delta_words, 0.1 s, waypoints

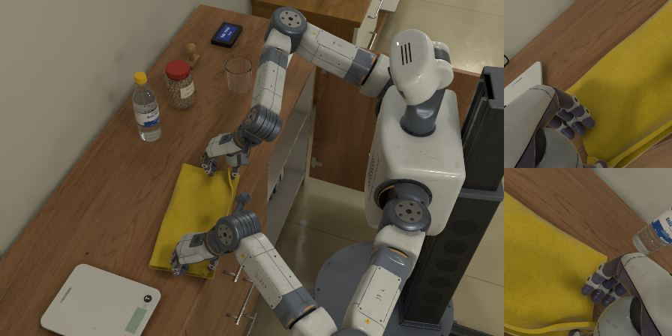R -82 1158 1003, 0 100 0, -96 0 28, 41, tips 15 19 124, 21 75 125, 4 74 125, -13 75 122, -28 76 109. L -126 1159 728, 0 100 0, 96 0 -28, 40, tips 15 -19 124, 21 -74 125, 4 -74 126, -12 -75 122, -28 -77 109. Base. Camera 1987, 0 75 66, 100 0 0

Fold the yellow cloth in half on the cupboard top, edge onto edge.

R right 32 up 6 near 10 open 1t500499500i500501500m500500500r500500500l500500500 L right 32 up 6 near 9 tipaway 0 close 1t500500500i500500500m500500500r500500500l500500500 B500500500
